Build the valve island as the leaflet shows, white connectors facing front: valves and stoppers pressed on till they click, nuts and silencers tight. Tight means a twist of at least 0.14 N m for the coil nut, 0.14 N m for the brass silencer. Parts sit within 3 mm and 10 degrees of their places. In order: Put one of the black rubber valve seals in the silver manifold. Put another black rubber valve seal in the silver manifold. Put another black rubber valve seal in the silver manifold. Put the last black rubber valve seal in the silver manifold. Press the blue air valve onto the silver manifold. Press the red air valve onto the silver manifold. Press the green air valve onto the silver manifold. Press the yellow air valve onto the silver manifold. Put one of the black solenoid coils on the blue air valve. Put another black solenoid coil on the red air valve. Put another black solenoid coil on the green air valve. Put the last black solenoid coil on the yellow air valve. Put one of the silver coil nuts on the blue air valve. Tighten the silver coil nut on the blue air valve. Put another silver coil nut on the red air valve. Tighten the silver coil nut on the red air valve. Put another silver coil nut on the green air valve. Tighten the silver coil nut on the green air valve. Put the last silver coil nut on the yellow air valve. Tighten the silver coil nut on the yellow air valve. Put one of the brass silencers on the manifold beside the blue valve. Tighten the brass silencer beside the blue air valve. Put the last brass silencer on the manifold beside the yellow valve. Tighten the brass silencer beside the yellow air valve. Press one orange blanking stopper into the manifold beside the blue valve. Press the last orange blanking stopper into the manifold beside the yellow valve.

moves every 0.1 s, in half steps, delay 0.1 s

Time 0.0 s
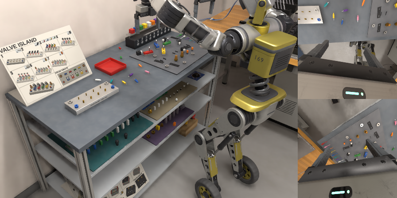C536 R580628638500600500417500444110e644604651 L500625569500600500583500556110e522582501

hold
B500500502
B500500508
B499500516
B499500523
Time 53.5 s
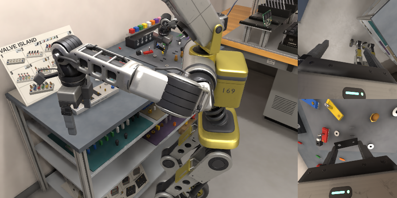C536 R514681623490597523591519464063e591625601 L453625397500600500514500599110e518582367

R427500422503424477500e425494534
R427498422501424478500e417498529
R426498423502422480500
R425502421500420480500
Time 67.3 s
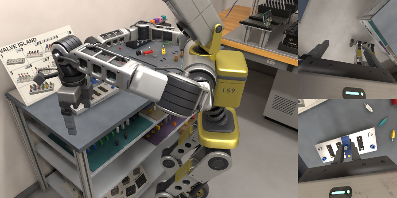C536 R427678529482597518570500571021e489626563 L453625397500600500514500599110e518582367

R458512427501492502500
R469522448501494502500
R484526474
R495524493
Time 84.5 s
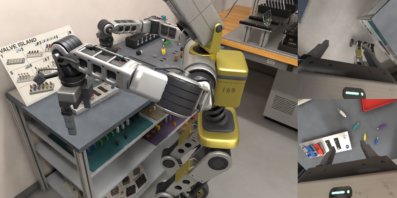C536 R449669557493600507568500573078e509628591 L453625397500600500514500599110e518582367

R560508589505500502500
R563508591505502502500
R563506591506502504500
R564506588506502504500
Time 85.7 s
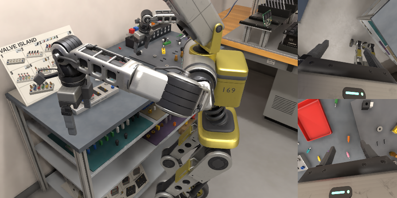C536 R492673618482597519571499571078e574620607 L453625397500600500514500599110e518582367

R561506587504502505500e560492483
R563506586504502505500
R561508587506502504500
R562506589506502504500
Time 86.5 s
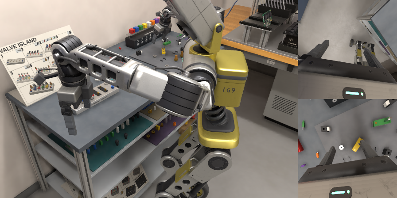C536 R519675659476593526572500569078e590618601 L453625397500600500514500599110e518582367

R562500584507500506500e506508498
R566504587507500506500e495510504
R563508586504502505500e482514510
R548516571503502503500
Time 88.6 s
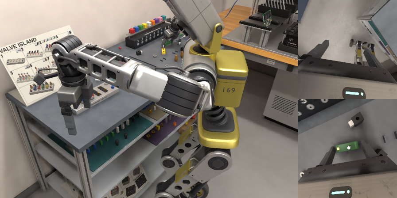C536 R532696689471591531573500569078e572625608 L453625397500600500514500599110e518581367

hold
hold
hold
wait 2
R499480498
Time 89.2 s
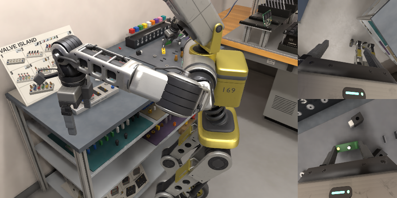C536 R533696689471591531573500569064e572625608 L453625397500600500514500599110e518581367

R497454499
R496424495
R490408482500496500500
R474426455498486496500e545494487
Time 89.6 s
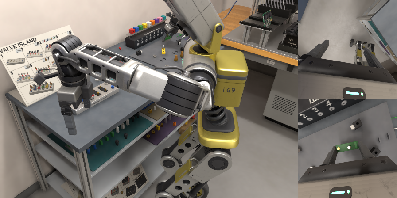C536 R531681687471591530572500570064e578623606 L453625397500600500514500599110e518581367

R452458425497478493500e538500488
R440482411497472493500
R437492405497470493500
R438496401497470493500
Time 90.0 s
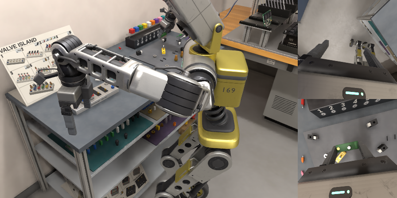C536 R522675672471592525559497580064e584622604 L453625397500600500514500599110e518581367

R439496398495470493500
R437498399496470495500
R436500401496470495500e491502504
R435500404494470496500e480506509
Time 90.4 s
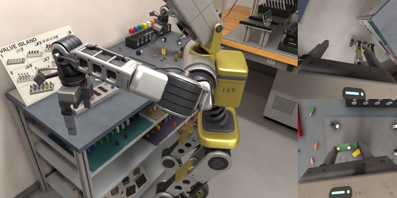C536 R508674650471594517540496592064e586621603 L453625397500600500514500599110e518581367

R435496404494470496500e474506511
R437496403497470497500
R438496402497470497500
R440496402495470498500
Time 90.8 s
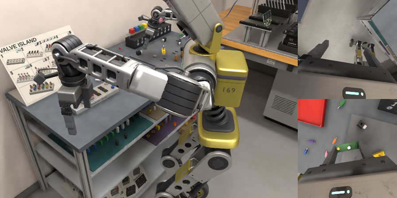C536 R493673626471595506515498599064e579622606 L453625397500600500514500599110e518581367

R440494402496470500500
R438492401496470502500
R435492400498470501500
R437494403498470501500
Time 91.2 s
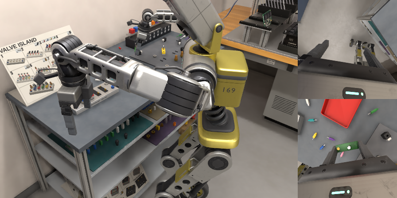C536 R479671604471596497492500600064e567622608 L453625397500600500514500599110e518581367

R437494405496470502500
R437494405496470502500
R437492403497472503500
R435494404495472504500e419500494
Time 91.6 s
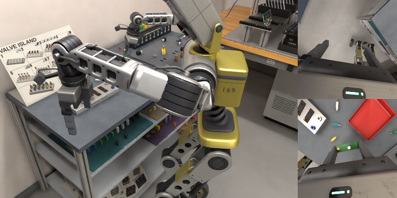C536 R467670585471595490472502596064e555623609 L453625397500600500514500599110e518581367

R436496406495470504500e416498488
R436494408498470505500e419500483
R438494407499472507500e418500476
R438492402497472508500
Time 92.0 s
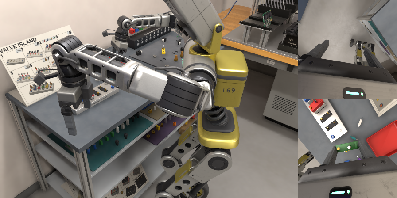C536 R453669564471594481451503587064e536624606 L453625397500600500514500599110e518582367

R439490400497470508500
R438490401497472508500
R437494405497474508500
R448504420497478508500
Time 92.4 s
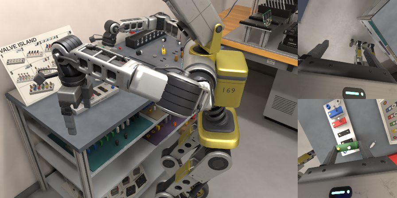C536 R438668539472592472432501573064e513624594 L453625397500600500514500599110e518582367

R463514440498482505500
R480520469499490503500
R495522493499498503500
R501514502
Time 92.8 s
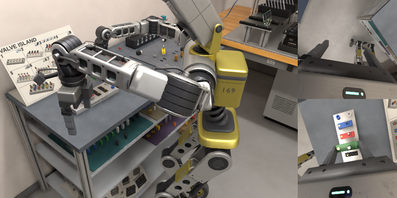C536 R433671530472591469426500567064e507626589 L453625397500600500514500599110e518582367

hold
R500500500
hold
R501502502
R503518501
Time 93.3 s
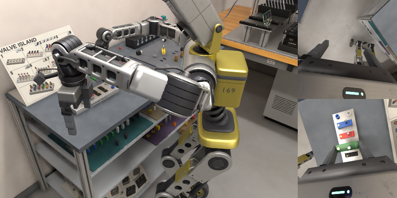C536 R433672531471590468426500567064e508627589 L453625397500600500514500599110e518582367

R503534501
R501548502500498500500
R499552503
R501548502
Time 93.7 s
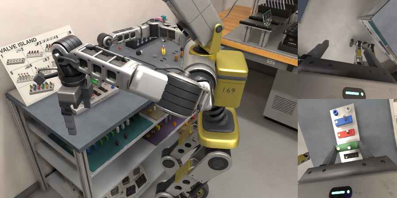C536 R433681531472591468425500566064e508630589 L453625397500600500514500599110e518582367

R503538501
R501528502
R499520503
hold
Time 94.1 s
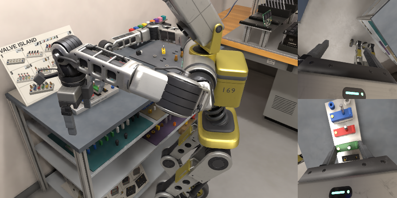C536 R433689531471590468425500566064e509634589 L453625397500600500514500599110e518582367

hold
R500500500
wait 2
R500504500
R500510500
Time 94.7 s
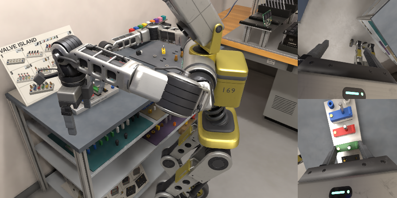C536 R433690531472590468425500566064e509635589 L453625397500600500514500599110e518582367

R500512500
R500512500
hold
R500512500
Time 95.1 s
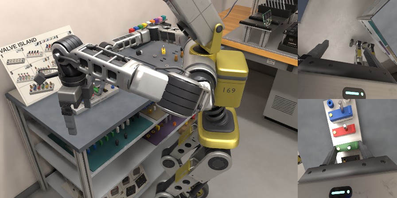C536 R433691531471590468425500566064e509635589 L453625397500600500514500599110e518582367

hold
R500512500502500499500
R500510500
R498502501
R498496501
R498494501
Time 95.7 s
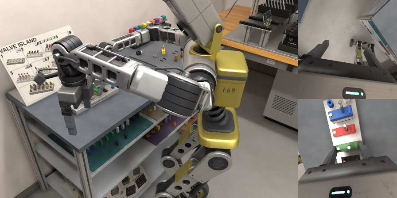C536 R433691531472591468425500566064e508635589 L453625397500600500514500599110e518582367

hold
hold
R498494501500500500514
R498494501500500500508
hold
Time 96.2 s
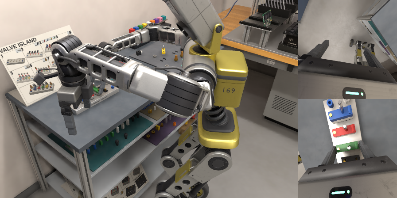C536 R433690531472591468425500567078e508635589 L453625397500600500514500599110e518582367

R502502499500500500500
hold
hold
hold
R501482502
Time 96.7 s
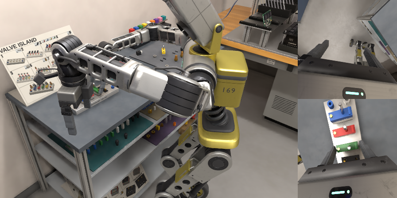C536 R433690531472591468425500566072e508635589 L453625397500600500514500599110e518582367

R501456502e500474504
R501426502
R507410506499504498500
R524422531499516492500
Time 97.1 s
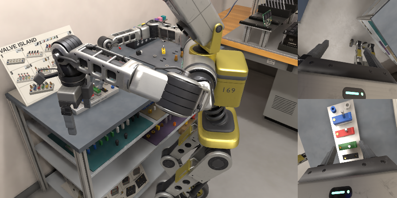C536 R433681532472591468425500567072e508630590 L453625397500600500514500599110e518581367

R544448562496530486464
R558478579494540481500
R568500586493544479500
R570510587494546481500
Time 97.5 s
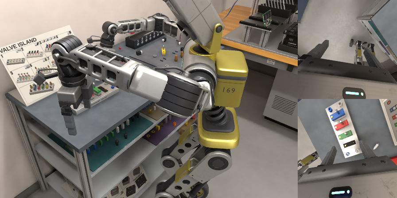C536 R443668546474593472445510583072e521625599 L453625397500600500514500599110e518582367

R568512588494546481500
R567510591496548480500
R566508593496548480500
R569506594497546482500
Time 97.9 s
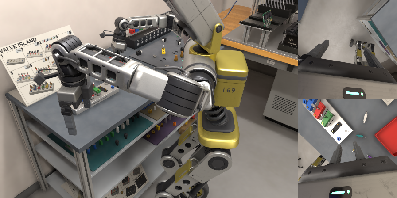C536 R459671566479595477480519596036e539624606 L453625397500600500514500599110e518582367

R571506594497546484500
R568508588497548484500
R565510585499548483500
R565508585499548483500
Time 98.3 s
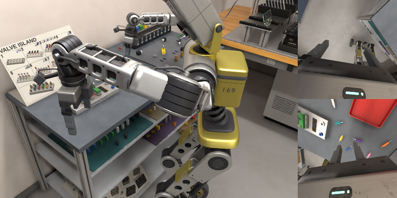C536 R472672584482597481514522597036e552624609 L453625397500600500514500599110e518582367

R568504586500548485500
R568502588501550487500
R569504590501550487500
R570506592501548487500
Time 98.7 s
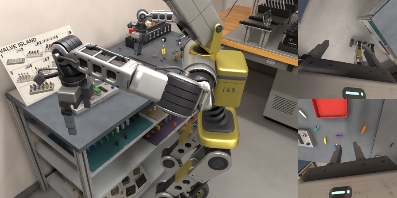C536 R489673606488598487555518581036e568622608 L453625397500600500514500599110e518582367

R571506594502548488500e541500493
R572506595504550489500e536502493
R571508594504550489500e530500494
R569508590504550489500e522498495
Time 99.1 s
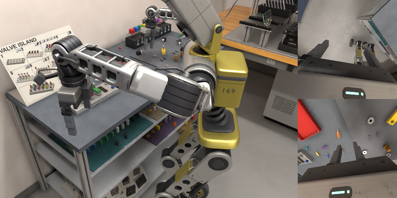C536 R504674627492599492583511555036e576622607 L453625397500600500514500599110e518582367

R569508590504550489500e514498496
R567508589505548491500e506500499
R563510586508548492500
R552518571506540493500
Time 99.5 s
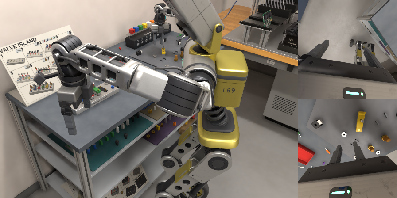C536 R519676647497600497598503520036e578622606 L453625397500600500514500599110e518582367

R538524553504528494500
R520526531503516497500
R507524510
R500514500
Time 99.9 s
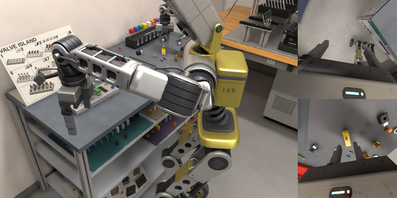C536 R526681657500600499600500502036e577622606 L453625397500600500514500599110e518582367

R499504498
hold
hold
R496514500
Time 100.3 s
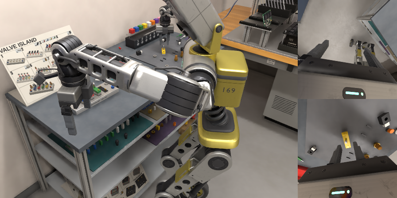C536 R526683657500600500600500501036e577622606 L453625397500600500514500599110e518582367

R496532500
R497548499
R500556500
R500546500
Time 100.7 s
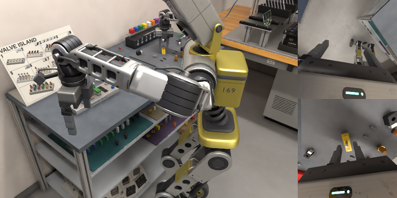C536 R525691657500600500600500501036e575622607 L453625397500600500514500599110e518582367

R500530500
hold
R500504500
hold
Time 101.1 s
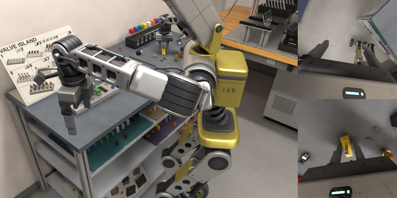C536 R525696657500600500600500501036e574622607 L453625397500600500514500599110e518582367

hold
R500500500501498502481
hold
R502498499500500500500
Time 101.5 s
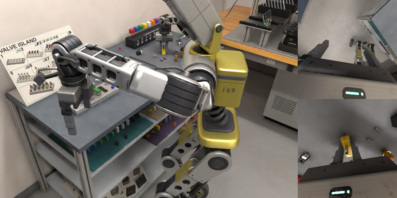C536 R525696657499600500600501502021e574622607 L453625397500600500514500599110e518582367

hold
hold
R500500500500500500494
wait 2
R500480500
R497460497
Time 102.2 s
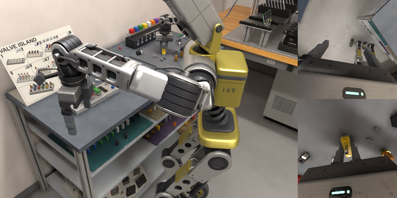C536 R526696657500600500600500502022e574622607 L453625397500600500514500599110e518582367

R485440480500496500500
R470432461500492500500
R453450437500488500500
R442476421499484498500e501504502
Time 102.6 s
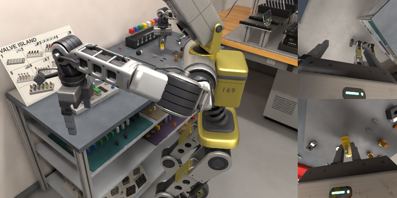C536 R521683651499600500600501506022e577621606 L453625397500600500514500599110e518582367

R437488414499482498500e490506502
R434490413498482501500e483504505
R438490411498482501500e476504506
R437490414500482500500
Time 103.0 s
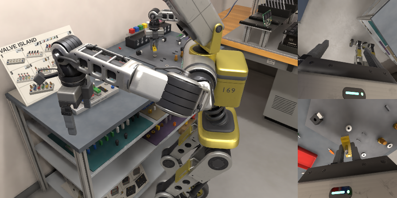C536 R507680631500600500598500520022e576622607 L453625397500600500514500599110e518582367

R437490414500482500500
R437492414498482501500
R437490414498482501500
R437488414500482500500
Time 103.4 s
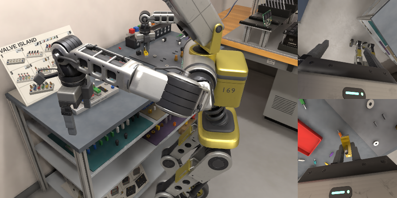C536 R492678610500600500594500535022e564623609 L453625397500600500514500599110e518582367

R437484414500482500500
R437484414498482501500
R437486414498484501500e422498496
R436488412500484500500e417496490
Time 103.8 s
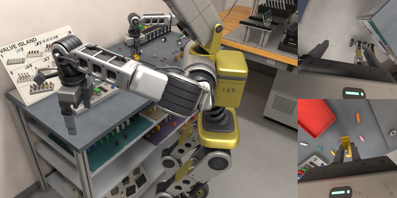C536 R480675593500600500589500546022e552624609 L453625397500600500514500599110e518582367

R433488411500482500500e410498482
R433488411500482500500e409498476
R436486412500482500500
R438484411498482501500
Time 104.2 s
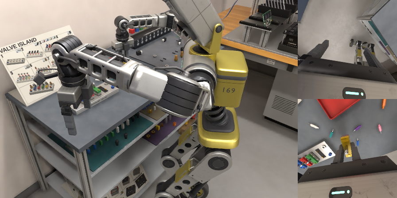C536 R464672570500600501581499559022e528623602 L453625397500600500514500599110e518582367

R438484411498482501500
R437486414500482500500
R438488416501482502500
R441492419501484502500
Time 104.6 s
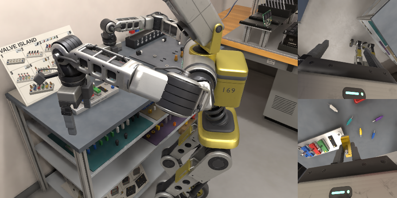C536 R452669553501600500573499568022e513623594 L453625397500600500514500599110e518582367

R451502432498486501500
R463514450498490501500
R480524474
R494524492501498502500
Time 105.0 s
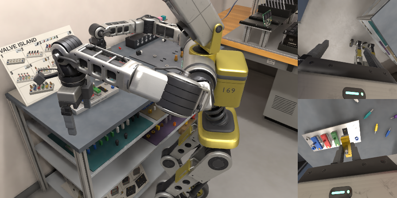C536 R442671539501600500567500574022e500623581 L453625397500600500514500599110e518582367

R500514500
hold
hold
hold
R499516503
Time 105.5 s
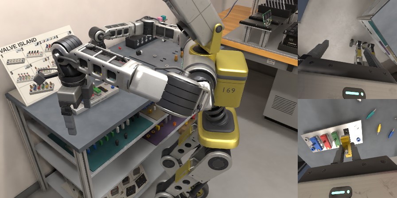C536 R442673539500600500566500575022e500624581 L453625397500600500514500599110e518582367

R498534505
R496546506500502500500
R498550505
R498548501
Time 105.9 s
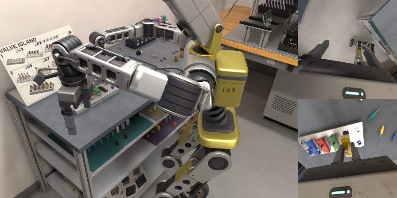C536 R442681540500600500567500574022e500627582 L453625397500600500514500599110e518582367

R498540501
R500528500
R502518499
R501508502
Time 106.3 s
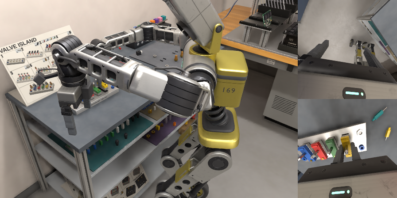C536 R441689540500600500567500574022e501632581 L453625397500600500514500599110e518582367

hold
hold
hold
R500506500
R500510500
